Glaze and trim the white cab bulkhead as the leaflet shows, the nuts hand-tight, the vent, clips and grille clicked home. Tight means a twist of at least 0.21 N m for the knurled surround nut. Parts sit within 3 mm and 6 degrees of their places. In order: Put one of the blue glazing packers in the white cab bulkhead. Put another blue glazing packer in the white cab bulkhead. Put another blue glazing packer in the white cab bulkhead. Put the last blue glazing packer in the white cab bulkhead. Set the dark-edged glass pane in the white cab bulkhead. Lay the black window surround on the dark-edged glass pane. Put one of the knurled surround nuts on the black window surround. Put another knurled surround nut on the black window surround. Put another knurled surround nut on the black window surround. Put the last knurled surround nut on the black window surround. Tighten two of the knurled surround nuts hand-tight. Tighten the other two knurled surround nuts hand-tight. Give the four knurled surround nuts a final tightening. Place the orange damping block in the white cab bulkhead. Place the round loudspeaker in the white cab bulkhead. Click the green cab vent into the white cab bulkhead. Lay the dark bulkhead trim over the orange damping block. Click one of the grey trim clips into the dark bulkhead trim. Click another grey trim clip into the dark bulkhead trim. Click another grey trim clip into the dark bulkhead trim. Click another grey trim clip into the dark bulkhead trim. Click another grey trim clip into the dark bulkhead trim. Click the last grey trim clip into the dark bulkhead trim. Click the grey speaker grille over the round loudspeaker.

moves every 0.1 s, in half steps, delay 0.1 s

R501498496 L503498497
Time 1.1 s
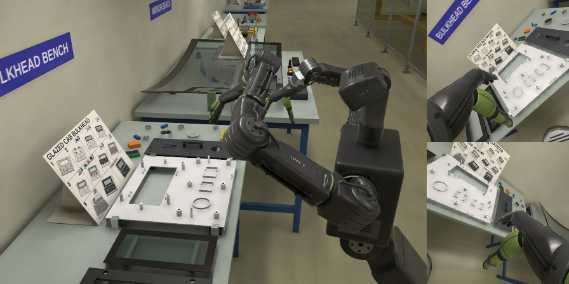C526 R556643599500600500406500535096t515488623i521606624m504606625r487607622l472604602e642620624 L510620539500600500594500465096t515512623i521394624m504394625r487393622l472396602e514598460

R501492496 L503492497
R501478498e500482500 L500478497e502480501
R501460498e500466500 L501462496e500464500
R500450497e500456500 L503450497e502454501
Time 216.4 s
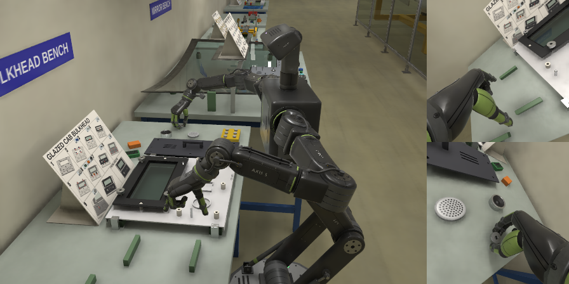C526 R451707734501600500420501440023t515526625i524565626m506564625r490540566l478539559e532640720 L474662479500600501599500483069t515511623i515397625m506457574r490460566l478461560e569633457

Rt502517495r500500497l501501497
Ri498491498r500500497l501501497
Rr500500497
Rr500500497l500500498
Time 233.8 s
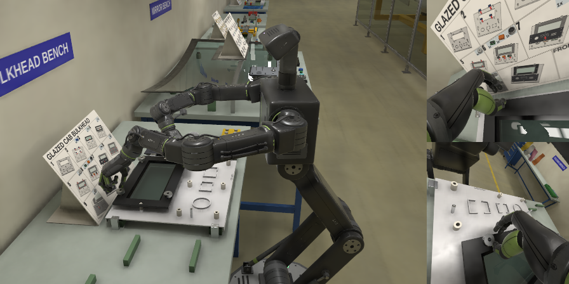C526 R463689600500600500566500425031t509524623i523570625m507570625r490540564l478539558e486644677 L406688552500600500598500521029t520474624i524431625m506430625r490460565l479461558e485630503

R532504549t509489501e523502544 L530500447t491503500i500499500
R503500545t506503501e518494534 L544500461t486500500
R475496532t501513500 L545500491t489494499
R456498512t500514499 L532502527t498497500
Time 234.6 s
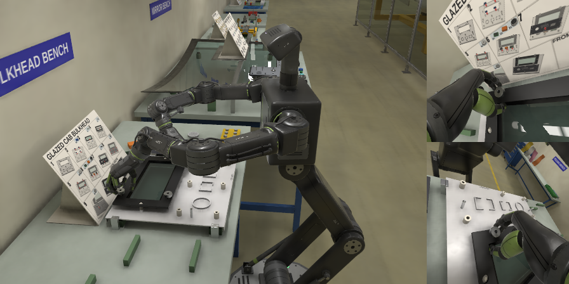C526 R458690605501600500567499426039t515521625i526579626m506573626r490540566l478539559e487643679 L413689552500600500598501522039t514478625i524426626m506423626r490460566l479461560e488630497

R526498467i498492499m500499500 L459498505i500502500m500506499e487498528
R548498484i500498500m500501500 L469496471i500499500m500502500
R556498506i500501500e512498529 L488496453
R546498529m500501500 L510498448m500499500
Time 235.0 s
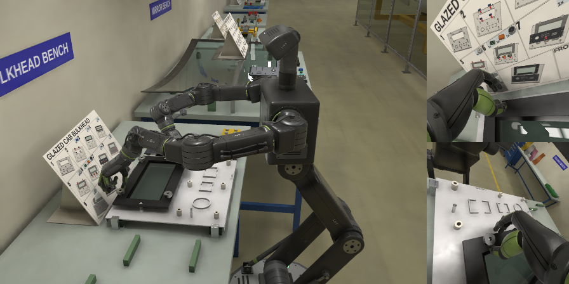C526 R463690600500600500566500425036t512519625i524570625m506571625r490540566l478539559e486644677 L406689552500600500598500521035t519479625i524430625m506429625r490460566l479461560e485629503

R533498547t507506500i500501500 L528500445t492497499
R508498546t509511499 L542500460t491494499
R477498533t502504500 L544500488t489490498
R457498510 L534500524t498497500
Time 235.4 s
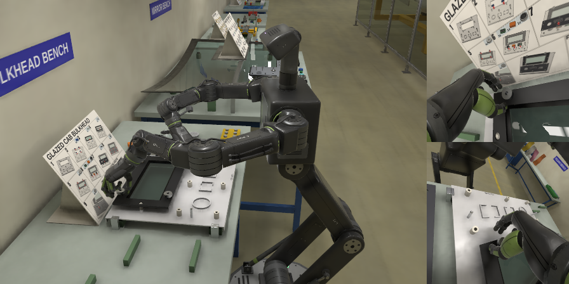C526 R467689610500600500566500425033t516523624i524571625m506571625r490540566l478539559e490643686 L412689544500600500598500521035t516478624i524429625m506428625r490460566l479461560e490630495

R450498491t499499500 L519498548t499500500
R457500471 L497500558t502502501
R471500460m499490498 L480502560i501510499e473500550
R495500459i498492499m499494499 L468500541i500510499m501503500e478498544
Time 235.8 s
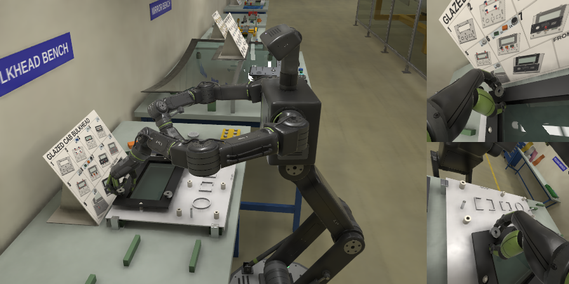C526 R459690605501600500567499426038t516523624i525578626m506573626r490540566l478539559e487644679 L413689551500600500598501522038t514478624i524425626m506424626r490460566l479461560e488630497

R523498467i499494499m500499500 L461496509i500503500m501506499
R546496484i500499500e502496507 L468494473i500499500
R554496504 L485494453m500501500
R545496528i500501500m500501500 L509496447m500499500
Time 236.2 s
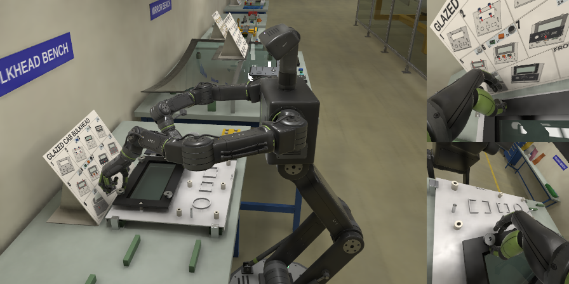C526 R463690600500600500566500425036t512520624i524570625m506571625r490540566l478539559e486643677 L406689552500600500598500521036t518480625i524430625m507429625r490460566l479461560e485630503

R533500544t507506500 L528498445t493496499m500499500
R510498543t509511500 L541498461t491492499
R480498533t503505500 L543498492t491490498
R457500516t500501500 L535500527t498497499
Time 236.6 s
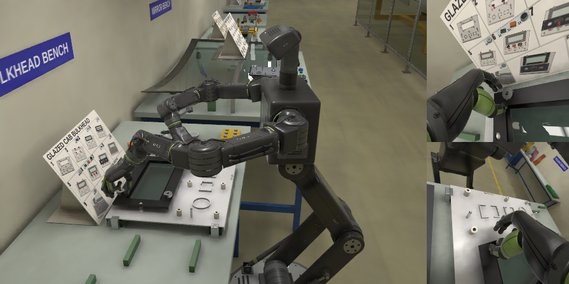C526 R467689609500600500566500425033t516523624i524571625m506571625r490540566l478539559e490644685 L412689544500600500598500521035t516478624i524429625m507428625r490460566l479461560e490630494

R449500495t499499500 L519500548t500501500e486496522
R455500472 L496500560e476496543
R471502460m499490498 L479500558i501510499
R499500462i498492499e485496469 L469500539i500510499m500504499
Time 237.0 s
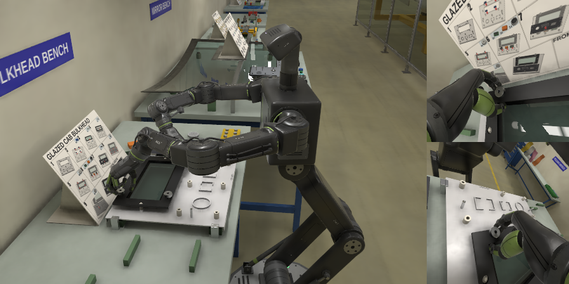C526 R458690605501600500567499426038t515523624i525578626m506573625r490540566l478539559e487644679 L413689551500600500598500522038t514478624i524425626m506423626r490460566l479461560e488629497

R526498470i499494499m500499500e493496486 L462498507i500502500m500506499
R546496484i500499500e505502510 L471496472m500502500
R554496504e513504527 L488496453i500498500m500500501
R545496528m500501500e520500541 L510496445m500499500
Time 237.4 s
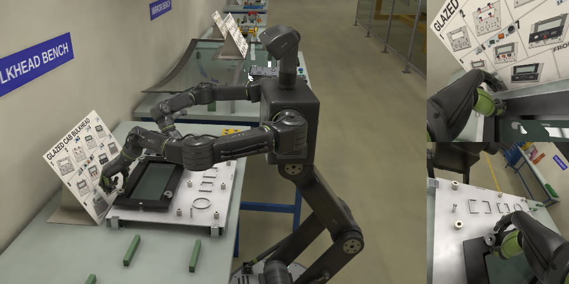C526 R463690601500600500566500425036t511519624i524570625m506571625r490540566l478539559e486643677 L406689552500600500598500521035t518480625i524430625m506429625r490460566l479461560e485630503

R533498544t508507500 L528498445t493496500
R509498545t509511500 L541500461t491491499
R480498536 L545500494t494491499
R457500516t500501500 L533502529t499498499
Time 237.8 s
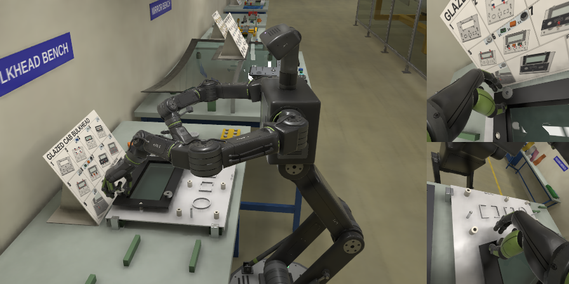C526 R467690609500600500566500425033t516523624i524571625m506571625r490540566l478539559e490643686 L413689544500600500598500521034t515478624i524429625m506429625r490460566l479461560e490630494

R450500494t499499500 L515500547t500501500
R455500472 L496498560t501502500
R469500460t499499500m499490498 L479500558i500510499
R494500461i498492499m499493499 L467498538i499510499
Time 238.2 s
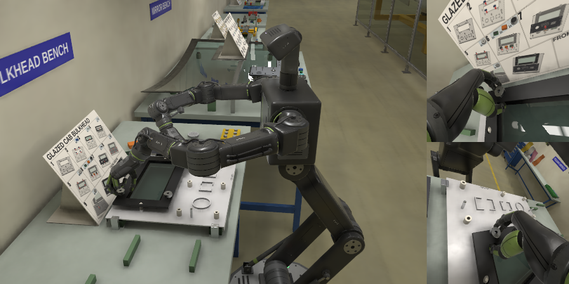C526 R459690605501600500567499426038t516523624i525578626m506573625r490540566l478539559e487644680 L413689551500600500598500522038t514477624i524425625m505423626r490460566l479461560e488630497

R522498469i498493499m500499500e493496486 L462496507i500503500m501506499e487498528
R546498487i500499500 L471494472i500499500m500502500e497494503
R554496507 L488494453
R545496528 L512496447
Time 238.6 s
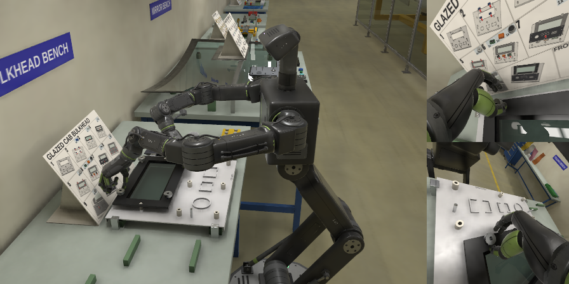C526 R463690601500600500566500425036t511520625i523570625m506571625r490540566l478539559e486643677 L406689552500600500598500521036t518480624i524430625m506429625r490460566l479461560e485630503

R532498543t507506500 L530496444t493496500m500499500
R505500544t507510499 L542496460t491491499
R477500536t502503499 L545498494t495493499
R459500514e492490488 L533500529t499499500
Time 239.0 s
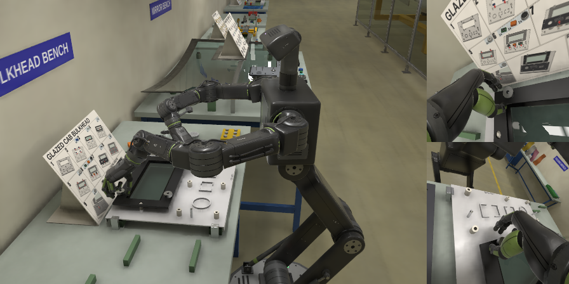C526 R467690610500600500566500425032t516523624i524571625m506571625r490540566l478539559e490644686 L413689543500600500598500521034t515478624i524429625m506428625r490460566l479461560e490630494

R451500492t499499500 L518500550t501501500
R455498469 L495502561
R471500457m498488498 L478504560i501510499
R495498459i497492499m499492498 L468502541i501512499
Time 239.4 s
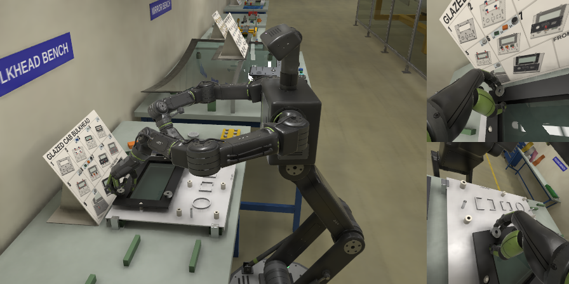C526 R459690605501600500567499426038t515523624i526578626m507573626r490540566l478539559e487643680 L414689551499600500597501522039t515478624i524424625m505424626r490460566l479461560e488630497

R523498467i498493499m500499500 L462498510i500504500m501506499
R547498482i500499500 L470494474i500500501
R556498503 L486494451m500501500e507494482
R545498528m500501500 L509496447i500498500
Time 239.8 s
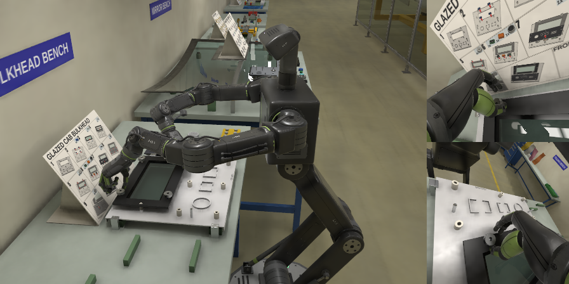C526 R463690601500600500566500425036t511519624i524570625m506570625r490540566l478539559e486644677 L406689552500600500598499521035t519479624i524430626m507429625r490460566l479461560e485631503

R536500541t508507500i500501500e523498544 L524498447t492496500
R523498528t510511500 L520498459t491492500
Lt492491499
Rt500501500 Lt499498500
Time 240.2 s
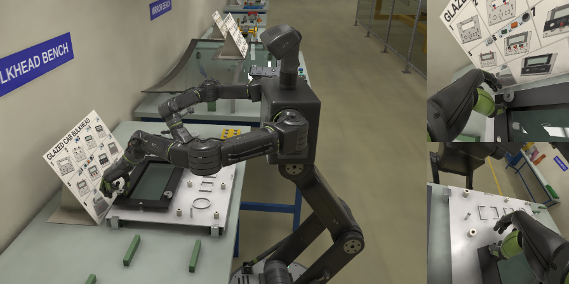C526 R469690607500600500566500425033t516523624i524571625m506571625r490540566l478539559e490643685 L410689543500600500598500521034t515478625i524428625m506429625r490460566l479461560e489629495

Rt499499500 L500500503
Lt502501500
Rt499499500
R506496502 L504496501
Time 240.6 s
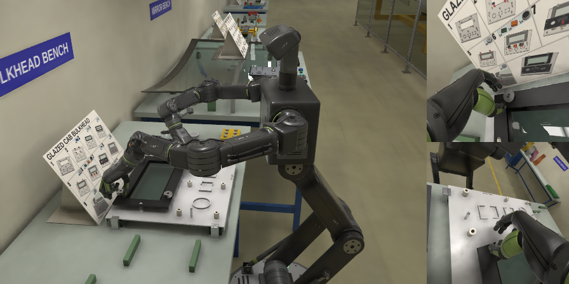C526 R469690607500600500566500425033t516523624i524571625m506571625r490540566l478539559e490644685 L409689543500600500598500521033t514477625i524428625m506429625r490460566l479461560e489630495

L504496501
hold
hold
R487498518 L522498505
R471498531 L542498512
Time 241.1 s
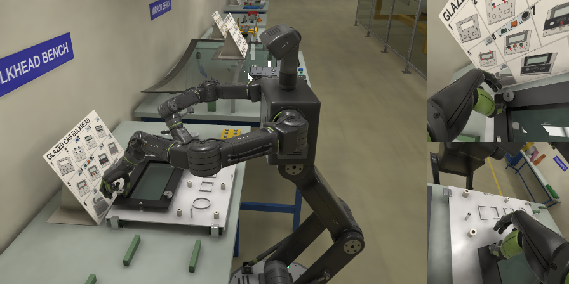C526 R469690607500600500566500425033t515523624i524571625m506571625r490540566l478539559e490644685 L409689544500600500598500521034t515477624i524428625m506429625r490460566l479461560e489629495

R460496516 L538498530
R456496493 L521498547
R457498471 L499502557i500506499
R469502460m498489498 L479502556i500513499
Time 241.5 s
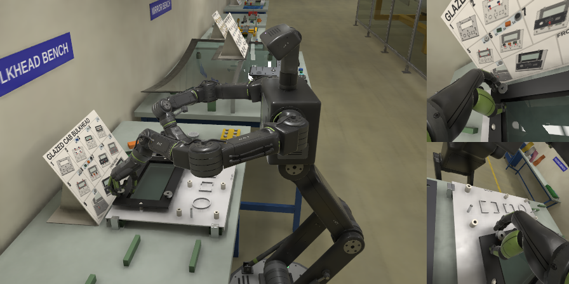C526 R462690609501600500567499426038t515523624i524572625m508580627r490540566l478539559e489644683 L416689548499600500598501522039t515477624i523418626m506429625r490460566l479461560e489630495

R494502461i498493499m499492498 L466502542i500514499
R523500470i499493499m500499500e493498486 L461498511i500505499m501507498
R546498487i500498500e505498512 L470494474i500499500m500502499
R554496504i500501500e512500526 L487496454
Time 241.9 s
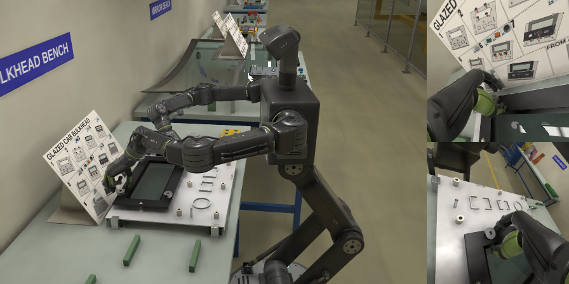C526 R460691601501600500566500425032t515522624i524571625m506569625r490540566l478539559e485644676 L408690555500600500598500521032t515477624i524432625m506429625r490460566l479461560e485631503

R546498526m500501500 L509498447i500497501m500499501
R533500541t507507500 L527500447
R506498542t508511500 L540500463t491493499
R477498533t502504500 L545498497t493493499e512490476
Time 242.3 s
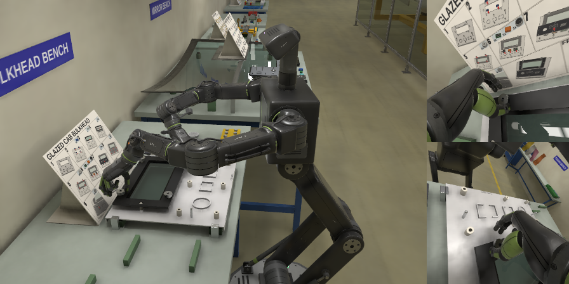C526 R468691607500600500566500425036t514520624i524571625m506571625r490540566l478539559e490644684 L409689546500600500598500521040t519483625i524429626m506428626r490460566l479461560e488631496

R457500513t500501500 L535500527t499498500
R451500492t499499500 L518498547t501500500
R457498471 L499500560i500505499
R471498460m499490498 L480502560i501512498
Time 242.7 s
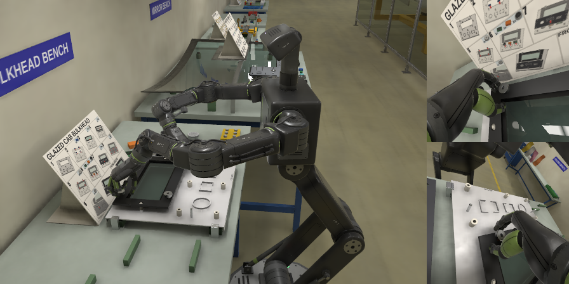C526 R462690609501600500567499426038t516523624i524573625m507580627r490540566l478539559e488644682 L415689547499600500597501522038t514477624i523419626m506428626r490460566l479461560e489630495

R498498459i498492500m500494499e485494469 L468502544i500513498m501504499
R527498468i499494500m500499500 L462498510i500504500m501508498
R547496485i500499500 L472494474i500499500m500502499
R553496503 L488494453i500497501
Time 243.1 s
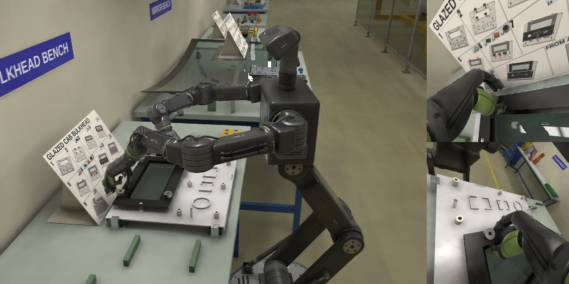C526 R460691601501600500566500425032t515523624i524571626m506570625r490540566l478539559e485643676 L408690555500600500598500521032t515477624i524432625m506429625r490460566l479461560e485631503

R545498528m500501500 L510498448
R532500546t509508500 L527500447t494498499
R509498548t511512500 L540500463t491493499e521492460
R480498536t503505499 L544498495t494493499
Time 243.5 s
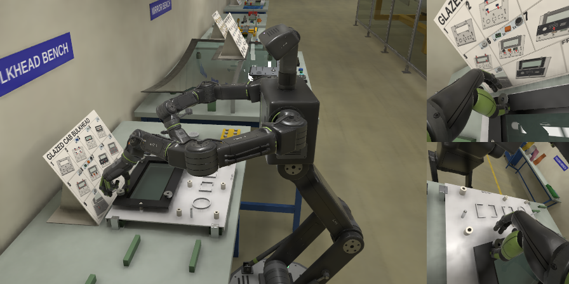C526 R468691606500600500566500425037t513519625i524571625m506571625r490540566l478539559e490644684 L409690546500600500598500521039t519482625i524429626m506429625r490460566l479461560e488631496

R457498516t499500500e492492488 L532498527t499498500
R449498495 L515500547t501500500
R457500471 L496502560i500505499
R473502458m499489498 L479504558i501511498
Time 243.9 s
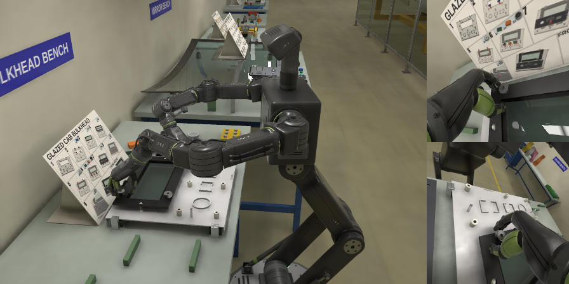C526 R462690609501600500567499426038t515523624i524572626m507581627r490540566l478539559e489643683 L415689547499600500597501522037t514477624i523419626m506429625r490460566l479461560e489629495

R497500458i498493499m499492499 L468502541t500501500i500511498
R525498468i498494499m500499500 L464498508i500503500m501506499
R546496487i500499500 L472494474i500499501
R553496506e514498530 L488496453m500500501
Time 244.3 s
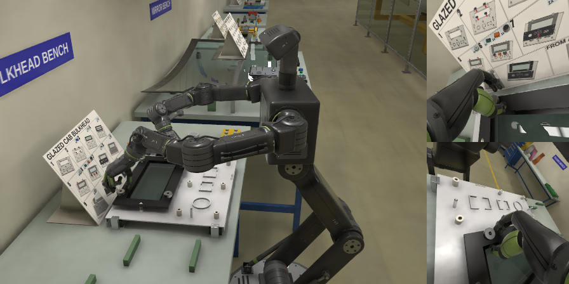C526 R460691601501600500566500425033t515522625i524571625m506569625r490540566l478539559e485644676 L408690555500600500598500521033t515477624i524431625m506429625r490460566l479461560e485631503

R545496528 L510496448m500499500
R533498541t508507500 L529498448
R509498542t509511499 L543498466t491493500
R478500534t503504499 L546500495t494493500
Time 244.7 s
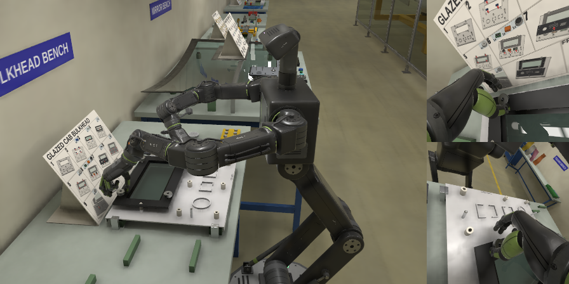C526 R468690606500600500566500425036t514519625i524571625m506571625r490540566l478539559e490644684 L409690546500600500598500521039t519483625i524429626m506429625r490460566l479461560e488631496

R457502513t500501500 L532502527t499498500e497494503
R450502494t498499500 L516502548
R457498473 L498500561t501501500i500505499
R469498460t499499500m498490498e475490452 L480500560i501510499
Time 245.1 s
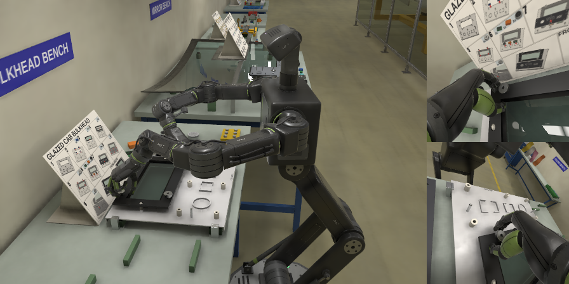C526 R462691609501600500567499426037t516523624i524571625m508580627r490540566l478539559e489644682 L416690547499600500597501522038t514477624i523420626m506428625r490460566l479461560e489630495

R488498456m497486497 L466498542i500513498m501503500
R519502466m498493499 L458498512i500504499m501506499
R544498485m499500500 L468496475i500499500
R556496506m500502500 L488494453
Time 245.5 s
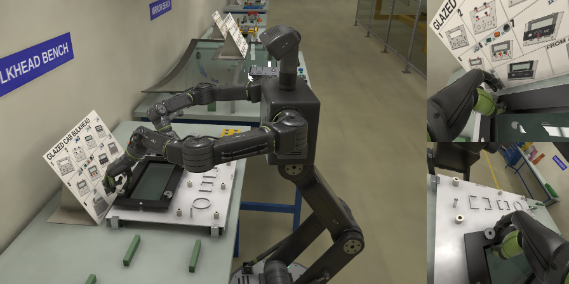C526 R460691601501600500566499425032t515522624i524570625m506569625r490540566l478539559e485643676 L408690555501600500598500521033t515478624i524431625m506428625r491460566l479461560e485631503

R547496528 L512496447
R534498543t508506500 L527498447m500499500
R509498542t510511500 L540498463t488496499
R478496534t503505500 L544498488t489493498e514490475
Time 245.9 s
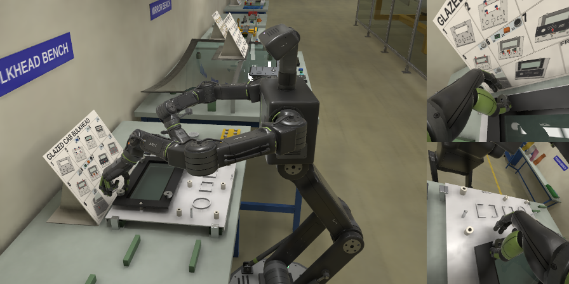C526 R468691606500600500566500425037t513519624i524571625m506571625r490540566l478539559e490644684 L409690547500600500598500521039t523483625i524429625m506429625r490460566l479461560e488631497

R457498513t500501500 L535500527t497498499
R448500493e477492462 L516498548t500500501
R455500472t499499500m499497500 L496500560t502501501
R469500460t499499500m498490499 L478500565i501509499
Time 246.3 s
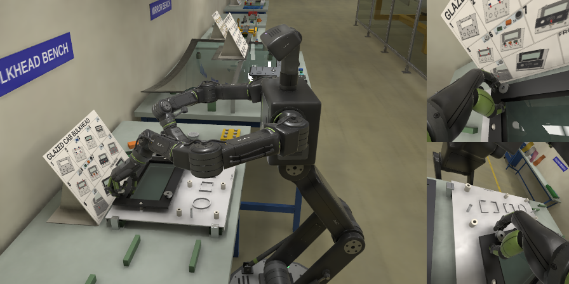C526 R462690609501600500567499426037t516523624i524572626m508580626r490540566l478539559e488644682 L415689547499600499597501523037t513477624i522421626m506428625r490460566l479461560e489630495

R495498459i497493499 L465500547i501512499
R526496470m500499500 L460500521m502503500
R547496488 L470494477i501500500
R553496506i500501500 L488494453i500498500
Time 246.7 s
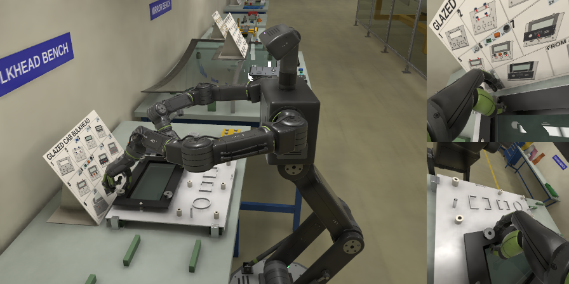C526 R460691601501600500566500425033t515522624i523571625m506570625r490540566l478539559e485644676 L408690555500600500598500521033t515477625i524431625m506428625r490460566l479461560e485631504

R546498526i500501500m500501500e519498540 L512496447
R534500537t508506500 L527498450t494498499
R501500520t510511500 L527498481t491496499
R467500495t503505500 L517498517t489493499
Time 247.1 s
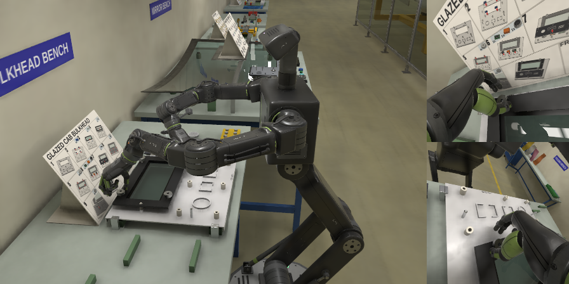C526 R468691606500600500566500425037t513519625i523572625m506571625r490540566l478539559e489644684 L409690547500600500598500521039t524483625i524429625m506429625r490460566l479461560e488631497

R467502490t500501500 L508502528t496497500
Rt498499500 Lt499500500
hold
hold
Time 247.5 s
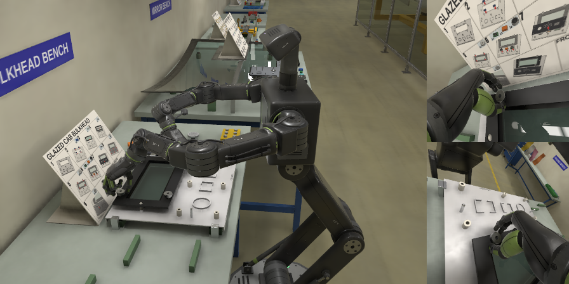C526 R463691605501600500566500425033t516523624i523572625m506571625r490540566l478539559e488644681 L411690549500600500598500521033t514477624i524429625m506429625r491460566l479461560e488631498

L504496501
hold
L502498501
hold
hold
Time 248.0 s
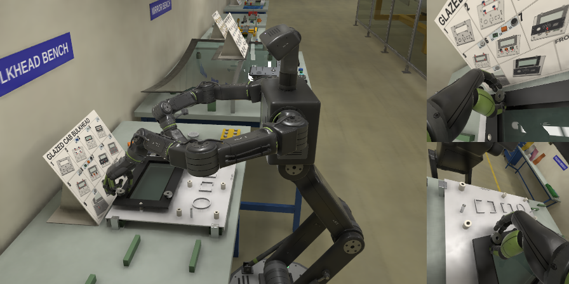C526 R463691605500600500566500425034t515523624i523572625m506571625r490540566l478539559e488644681 L411690550500600500598500521034t515478624i524429625m506429625r491460566l479461560e487631498

R503498500
L501498498
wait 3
Rt500505500i500496500m500495500 Lt500496500i500504500m500505500
hold
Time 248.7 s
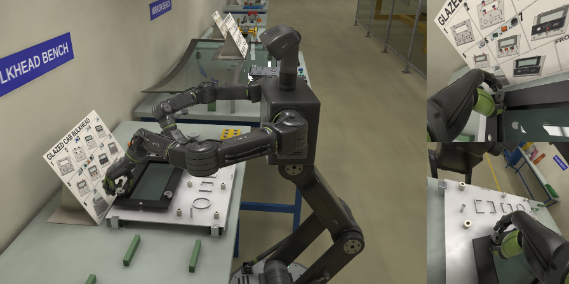C526 R463691605500600500566500425034t515523624i523571625m506571625r490540566l478539559e488644681 L411690550500600500598500521034t515478624i524429625m506429625r491460566l479461560e487631498

Rt500505500i500496500m500495500 Lt500496500i500504500m500505500
Rt500505500i500496500m500495500 Lt500496500i500504500m500505500
Rt500499500i500496500m500495500 Lt500501500i500504500m500505500
Ri500496500m500495500 Li500504500m500501500
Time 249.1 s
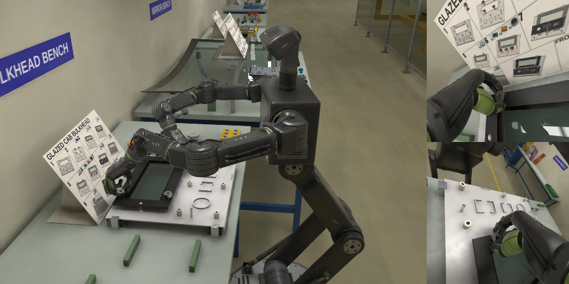C526 R463691605500600500566500425022t515528625i523566625m506565626r490540566l478539559e488644681 L411690550500600500598500521023t515473624i524435625m506435626r490460566l479461560e487631498

R502498501i500495500m500500499 Lt501500500i500499500m500501499
R500496503i500498500 L503502500t501487497i499504498m500506497r500500498l500500499
R500496503499498502500t501514497i499495499m500494498r500501499l501500499 Lt502475492i498510496m499512495r500500497l500500497
Rt502524493i498490496m500488496r500500497l501500497 Lt503471490i498513496m499514494
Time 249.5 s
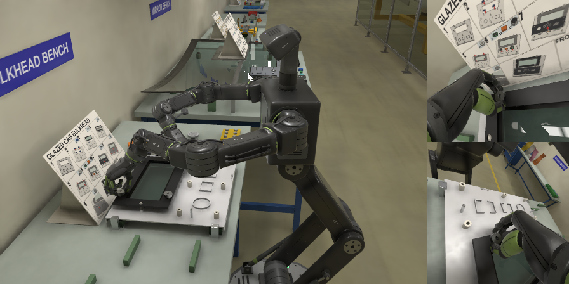C526 R463691605500600500567500425023t515526624i524564626m506564625r490540566l478539559e488644681 L411690549500600500598500521021t515473624i524437624m506437625r490460565l479461559e487631498

R500498500500500500500t502521494 L500500500t503471490r500500497l501500497
Rt502524492i498488496m499486494r500500497l501500497 Lt504469488i498514495m500516493r500500497
R502498501i499489496r500500497l500500498 Lt504467487l501499498
Rr500500497l500500498 Lr500500497l500500498
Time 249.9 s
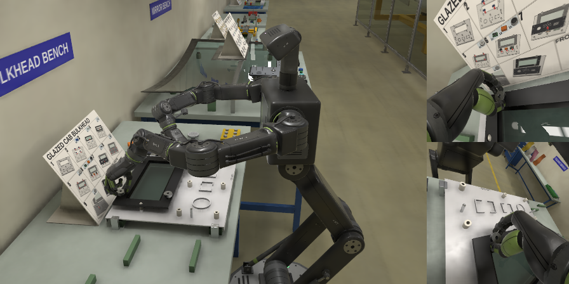C526 R463691605500600500567500426020t515528624i523563625m506563626r490540563l479539556e488644681 L411690549500600500598500521020t514472624i524438624m506437625r491460562l479461555e487632498

Rr500500497l500500498 Ll500500498
R502498501500506500500r500500497l500501498 L502500501500506500500r499500497l500500498e501494498
R502496501500516500500 L502500501500516500500
R502496501500524500500r500501498l500501498 L502500501502524501500
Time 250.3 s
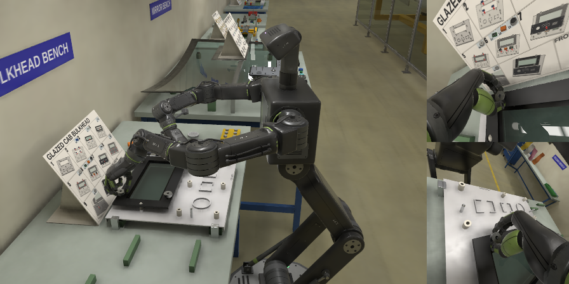C526 R463691605500600500564500423020t514528624i524563625m506563626r491540559l479540553e488644681 L411690549500600500598500518020t515472624i524438624m507437625r490460558l479460553e488631498

R502496501500528500500t504527490i497488496m500484493 L502500501502528501500r500499499l500499499
R500496500500532500500t506530489i497487496m499482492l500501499 L502500501500534500500
R499498502500544500500t507533487i497485495m499481491r499501499l500501499 L502500501500544500500
R499498502499544502500 L502500504500544500500r500499499l500499499
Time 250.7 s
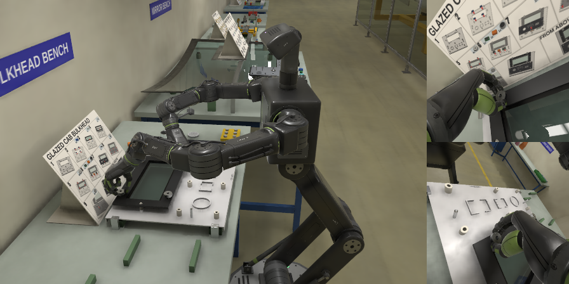C526 R463691605501600500545500411020t513528624i524563625m506563626r491541557l478541551e491644686 L411690549500600500600500495019t520472624i524437624m506439625r490460557l478459552e490631494

R500496500499530502500r499501499 L502500504502532501500t496468487i497515495m499513494
R500496500500522500500r500501499e507490514 L503500505502522501500
R499498502500520500500 L503500505500520500500t492468487r500498499
R502498501500496500500t508533486r500502499 L502498501500498500500
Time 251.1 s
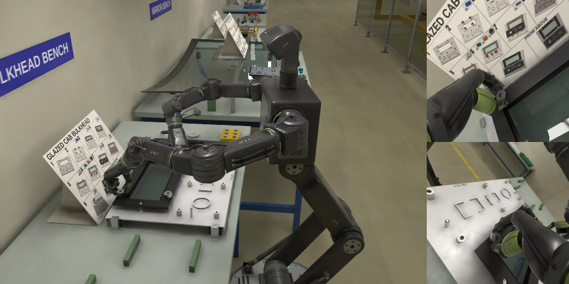C526 R463691605500600500524500403019t512528624i524562625m507564626r490542556l478542551e494643691 L411690549500600500597500474018t523471624i523436625m505440624r490459557l478458551e491632492

Lt490469487
L500498500500496500500
hold
Lt490469487
L500498500500498500500
